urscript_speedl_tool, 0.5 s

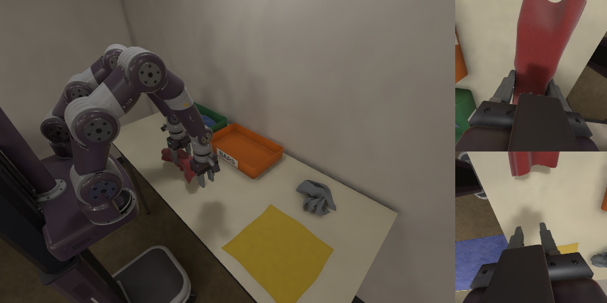R -100 619 596, 0 100 0, 73 0 69, 36. L -235 658 796, 0 100 0, -72 0 -69, 62. Base. Camera 760, -2 62 78, 100 3 0

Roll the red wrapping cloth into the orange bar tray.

speedl(in_tool([0.000, 0.000, 0.000, 0.00, 0.00, 0.00]), a=5) # right
rq_move(158) # right
speedl(in_tool([-0.116, -0.073, -0.067, 0.00, 0.00, 0.00]), a=5) # left
rq_move(108) # left
set_base([0.000, 0.000, 0.000])
